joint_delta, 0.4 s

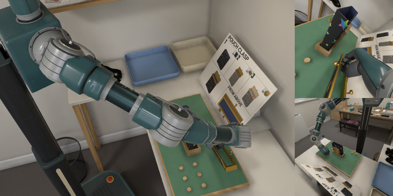R joints 48 54 -85 46 -40 56 70, 488 -392 68, 0 0 -100, 32 95 0, 0, tips 16 41 123, 23 54 125, 5 53 124, -10 43 56, -22 42 51. Torso joints 906. Base. Camera -58 -823 1066, 34 61 -72, 82 -57 -9

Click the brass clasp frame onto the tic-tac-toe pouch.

R515528496539490499521500t504537477i496478489m500483490r500500500l501499501 B500500500
